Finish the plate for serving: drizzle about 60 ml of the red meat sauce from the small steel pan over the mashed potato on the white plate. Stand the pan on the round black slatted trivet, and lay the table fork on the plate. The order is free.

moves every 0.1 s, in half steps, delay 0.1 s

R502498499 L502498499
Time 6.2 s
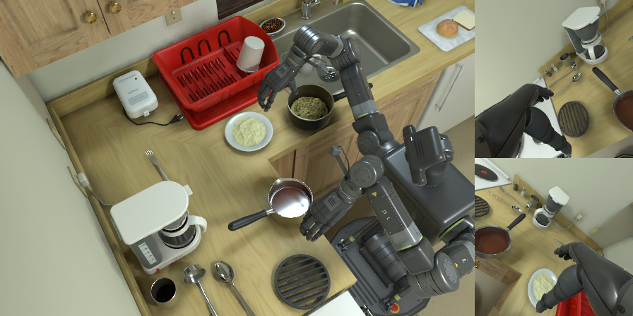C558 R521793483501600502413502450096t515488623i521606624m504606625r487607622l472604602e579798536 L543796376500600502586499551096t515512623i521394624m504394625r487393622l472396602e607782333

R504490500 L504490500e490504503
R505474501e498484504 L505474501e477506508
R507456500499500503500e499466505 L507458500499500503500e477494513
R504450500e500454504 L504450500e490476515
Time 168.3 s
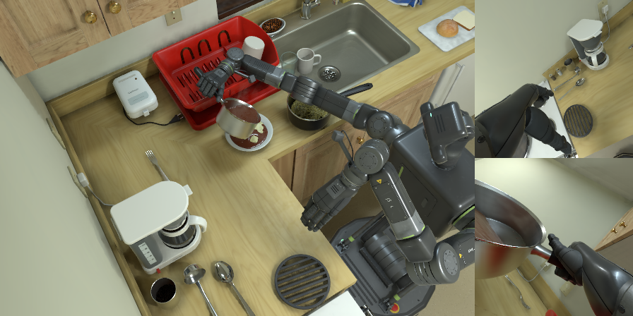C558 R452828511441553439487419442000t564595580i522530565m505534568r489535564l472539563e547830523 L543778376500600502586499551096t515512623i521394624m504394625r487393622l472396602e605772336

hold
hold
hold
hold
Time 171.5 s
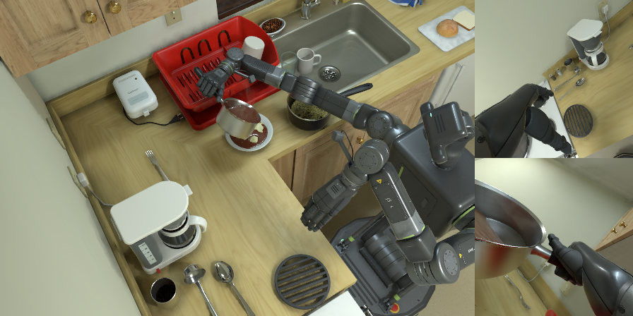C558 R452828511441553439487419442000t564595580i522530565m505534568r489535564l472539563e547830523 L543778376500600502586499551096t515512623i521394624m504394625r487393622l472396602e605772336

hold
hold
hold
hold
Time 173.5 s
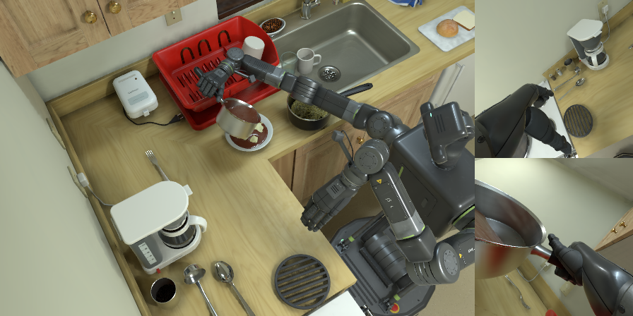C558 R452828511441553439487419442000t564595580i522530565m505534568r489535564l472539563e547830523 L543778376500600502586499551096t515512623i521394624m504394625r487393622l472396602e605772336

R507496496500502493500
R505496497501502490500
R506496499500502488500
R506496499500502488500
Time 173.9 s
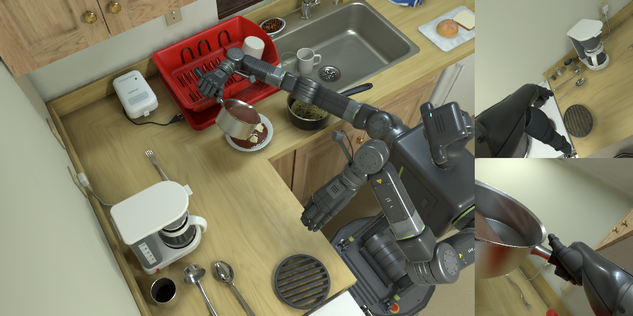C558 R452829511442555440485421441000t564595580i522530565m505534568r489535564l472539563e548830523 L543778376500600502586499551096t515512623i521394624m504394625r487393622l472396602e605772336

R505498497504502486500
R505500497505502485500
R504498500505502485500
R506502499505502485500
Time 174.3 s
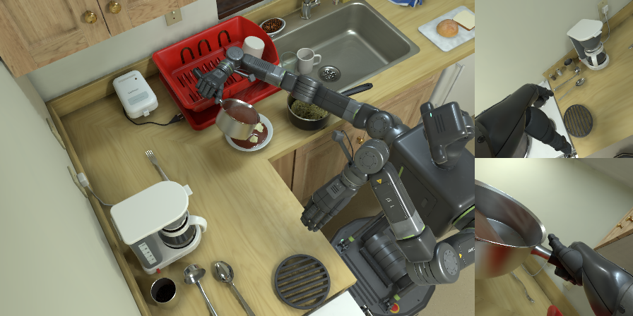C558 R452830511444561444480424438000t564595580i522530565m505534568r489535564l472539563e548829524 L543778376500600502586499551096t515512623i521394624m504394625r487393622l472396602e605772336

R506500499504504484500
R505502497504504484500
R504502500504504484500
R504502500504502484500
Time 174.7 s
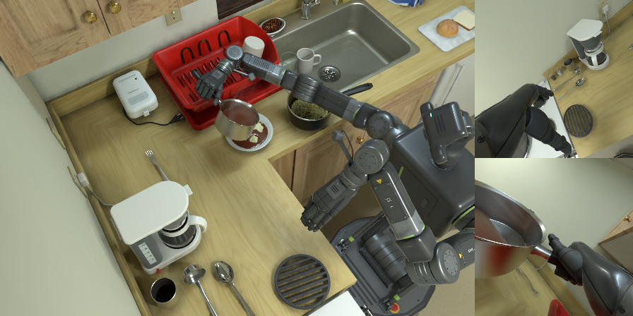C558 R451832512447567448474428435000t564596580i522531565m505534568r489535564l472539563e548828524 L543778376500600501586499551096t515512623i521394624m504394625r487393622l472396602e605772336

R507502500506502483500
R509500499506502483500
R510500501506504483500
R510500501504504484500
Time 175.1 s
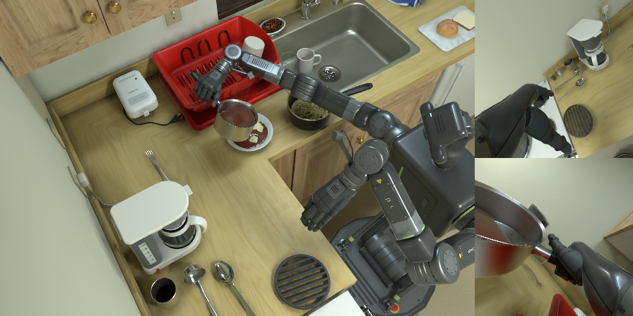C558 R451834512453575453466436431000t564595580i522531565m505534568r489535564l472539563e547826523 L543778376500600501586499551096t515512623i521394624m504394625r487393622l472396602e605772336

R509502499504504484500
R509502499504502484500
R509500499503502485500
R509500499503502485500t499501500
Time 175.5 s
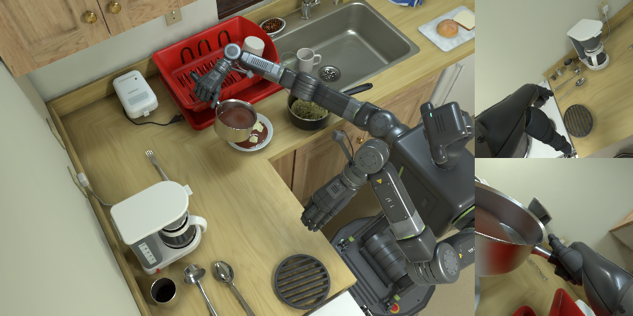C558 R451836513458580458460442429000t564595580i522531565m505534568r489535564l472539563e546824523 L543778376500600501586499551096t515512623i521394624m504394625r487393622l472396602e605772336

R511500498504502486500t495502499
R510500497502502487500t494503499
R511498498501502490500
R511498498499502491500t495502499
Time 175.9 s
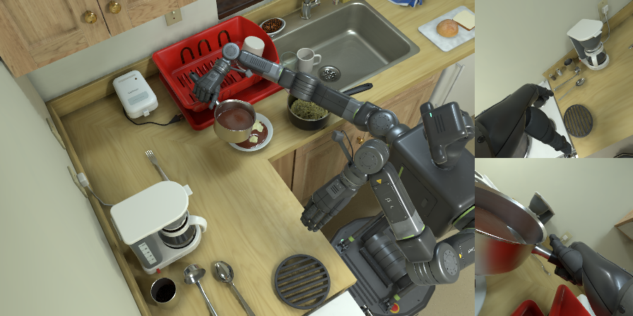C558 R452837514462584462456447428000t559598579i522531566m505535568r489535564l472539563e545823522 L543778376500600502586499551096t515512623i521394624m504394625r487393622l472396602e605772336

R511494498499502491500
R511494496
Rt498501500
hold
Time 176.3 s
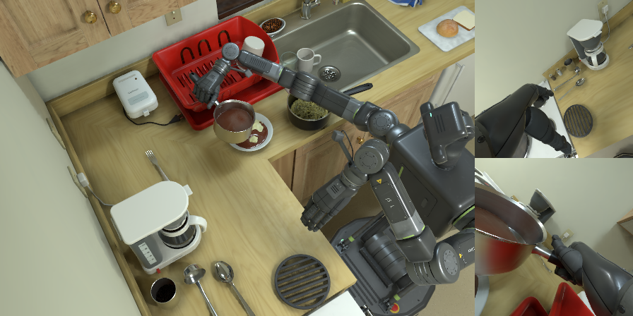C558 R452838514463586464454449427000t555599578i522531566m505535568r489535564l472539563e546823523 L543778376500600502586499551096t515512623i521394624m504394625r487393622l472396602e605772336

hold
hold
hold
hold
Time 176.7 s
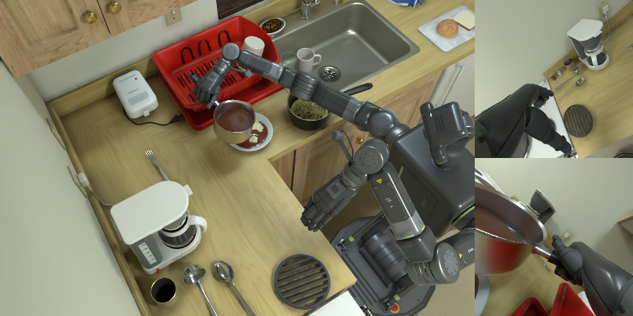C558 R452838514463586464454449427000t554600578i522531566m505535568r489535564l472539563e546823523 L543778376500600502586499551096t515512623i521394624m504394625r487393622l472396602e605772336

R511494496
hold
hold
hold
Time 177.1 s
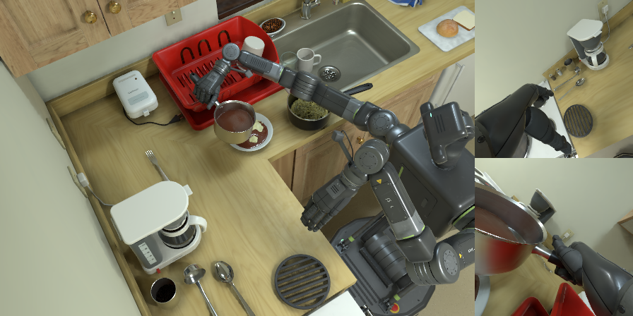C558 R452838514463586464454449427000t554600578i522531566m505535568r489535564l472539563e546824523 L543778376500600502586499551096t515512623i521394624m504394625r487393622l472396602e605772336

hold
hold
hold
hold
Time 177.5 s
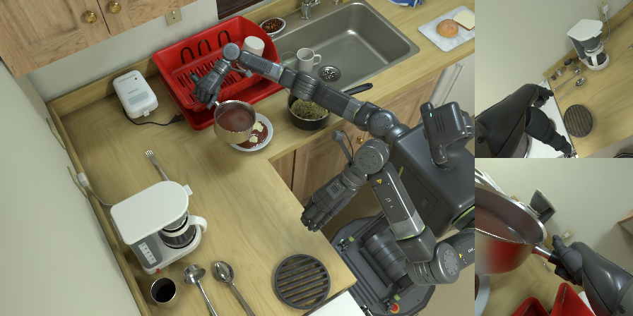C558 R452838514463586464454449427000t554600578i522532566m505535568r489535564l472539563e546824523 L543778376500600502586499551096t515512623i521394624m504394625r487393622l472396602e605772336

hold
hold
hold
hold
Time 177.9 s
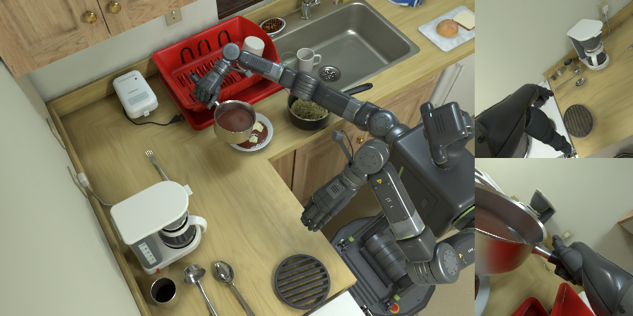C558 R452838514463586464454449427000t554600578i522532566m505535568r489535564l472539563e546824523 L543778376500600502586499551096t515512623i521394624m504394625r487393622l472396602e605772336

hold
hold
hold
hold
